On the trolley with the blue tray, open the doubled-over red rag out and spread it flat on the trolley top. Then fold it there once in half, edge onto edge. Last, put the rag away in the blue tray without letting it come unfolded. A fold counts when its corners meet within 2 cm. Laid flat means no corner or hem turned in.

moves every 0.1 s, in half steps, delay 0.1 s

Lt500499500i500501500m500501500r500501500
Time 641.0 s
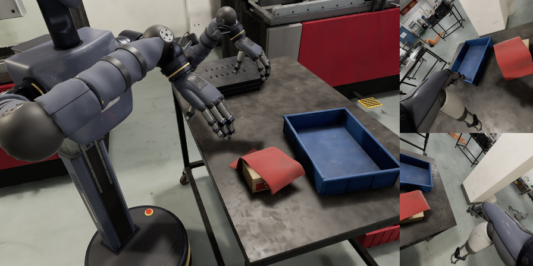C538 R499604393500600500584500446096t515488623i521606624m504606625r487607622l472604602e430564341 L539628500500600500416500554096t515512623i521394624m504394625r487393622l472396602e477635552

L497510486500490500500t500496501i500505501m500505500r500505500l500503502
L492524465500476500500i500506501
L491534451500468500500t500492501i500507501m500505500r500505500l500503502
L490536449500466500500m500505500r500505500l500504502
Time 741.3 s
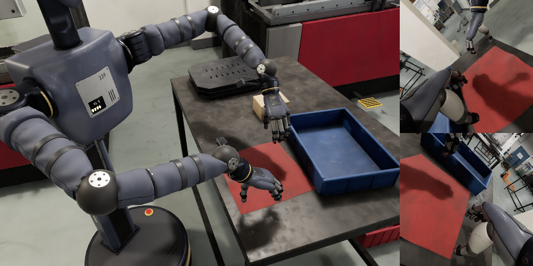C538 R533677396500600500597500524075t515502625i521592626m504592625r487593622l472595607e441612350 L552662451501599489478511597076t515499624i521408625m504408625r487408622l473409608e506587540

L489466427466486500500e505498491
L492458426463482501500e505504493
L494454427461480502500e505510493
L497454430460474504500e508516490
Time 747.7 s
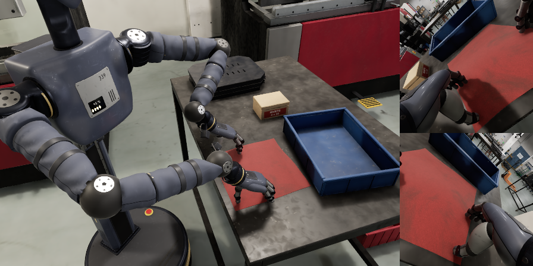C538 R529684402501600501597499524076t516501624i521592626m504592625r487593622l472594607e441616351 L513683456501600500401501486076t515499624i521408625m504408625r487408622l473409608e511611527

R536470518 L540470513
R558484529497504501500 L560486521
R568494535497506501500 L574494524501502503500e490468532
R566498534 L572498525
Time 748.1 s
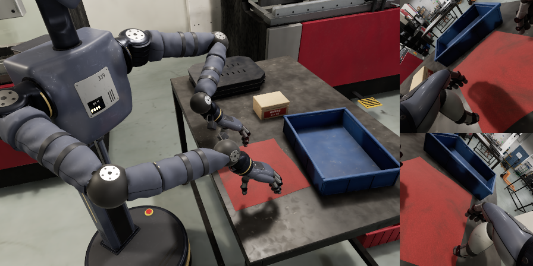C538 R538678406500600500598500522076t516501624i521592626m504592625r487593622l472595607e448614362 L523678459500600500401500486076t515499624i521408625m504408625r487408622l473409608e509606533

R542500520500502500500 L544498515500500500500
L514498503
L499498497
hold
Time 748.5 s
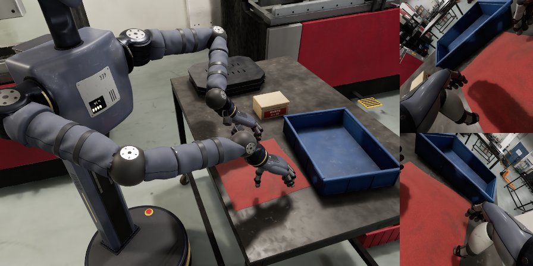C538 R545678410500600500598500520076t516501624i521592626m504592625r487593622l472595607e451614369 L531678462500600501401500486076t515499624i521408625m504408625r487408622l473409608e508604535

hold
hold
R501500503 L499502502
hold
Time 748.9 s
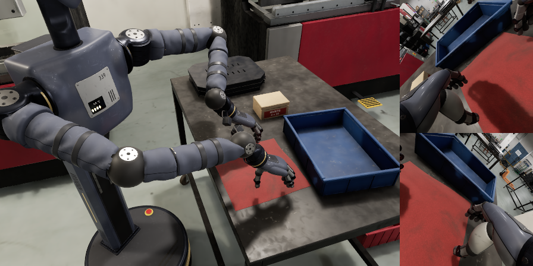C538 R545678410500600500598500520076t516501624i521592626m504592625r487593622l472595607e451614369 L531678462500600501401500486076t515499624i521408625m504408625r487408622l473409608e508604535

R500500500
L500500500
hold
hold
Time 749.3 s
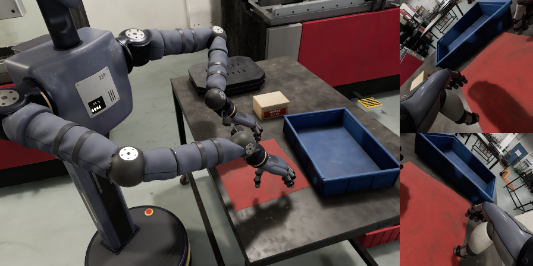C538 R546678410500600500598500520076t516501624i521592626m504592625r487593622l472595607e451614370 L531678462500600501401500486076t515499624i521408625m504408625r487408622l473409608e508604535

R500514500 L500516500
R500528500 L500530500
R500530500 L499530502501500498500
R503524499 L501526503
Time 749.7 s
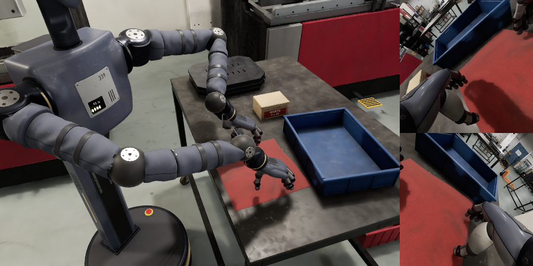C538 R546683410500600500598500521076t516501624i521592626m504592625r487593622l472595607e451616371 L531683463500600501401500486076t515499624i521408625m504408625r487408622l473409608e508606535

R501522498501500498500 L501522503
R500520500 L500520500498500499500
R501512498 L500512500
hold
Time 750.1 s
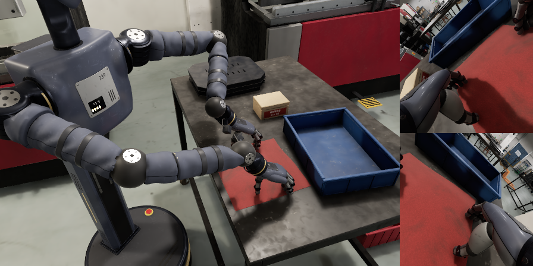C538 R546687410501600500598499521076t516501624i521592626m504592625r487593622l472595607e451618373 L531687463501600500401501486076t515499624i521408625m504408625r487408622l473409608e508608534

Lm500499500
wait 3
R498498499
R499498497 L499498497
hold
